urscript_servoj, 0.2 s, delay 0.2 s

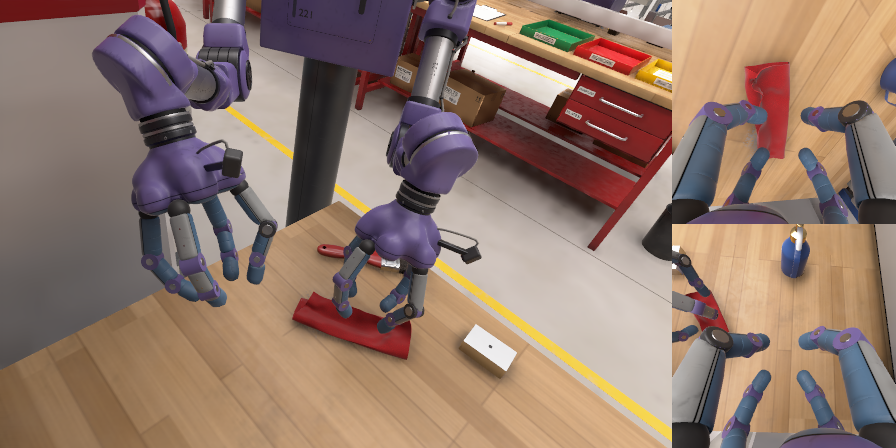R joints 54 -14 63 52 -112 126, 808 11 1073, 34 46 -82, 32 -88 -36, 60, tips 0 -40 179, 40 0 179, 0 40 179, -40 0 179. L joints 33 -1 92 56 -133 -87, 705 212 972, 33 -14 -93, 73 67 16, 68, tips 0 44 179, 44 0 179, 0 -44 179, -44 0 178. Camera 1151 152 1506, -76 -3 -65, -18 97 16
servoj([0.9492, -0.2522, 1.1012, 0.8999, -1.9526, 2.2018]) # right
rq_move(176) # right
set_thumb([0.000, -0.040, 0.179]) # right
set_index([0.040, 0.000, 0.179]) # right
set_middle([0.000, 0.040, 0.179]) # right
set_ring([-0.040, 0.000, 0.179]) # right
servoj([0.5773, -0.0249, 1.5975, 0.9708, -2.3196, -1.5138]) # left
rq_move(166) # left
set_thumb([0.000, 0.044, 0.179]) # left
set_index([0.044, 0.000, 0.179]) # left
set_middle([0.000, -0.044, 0.179]) # left
set_ring([-0.044, 0.000, 0.178]) # left

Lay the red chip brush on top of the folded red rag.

servoj([0.9494, -0.2527, 1.1006, 0.8990, -1.9523, 2.2017]) # right
rq_move(177) # right
set_index([0.041, 0.000, 0.179]) # right
set_ring([-0.041, 0.000, 0.179]) # right
servoj([0.5054, -0.0302, 1.6324, 0.6945, -2.0994, -1.6443]) # left
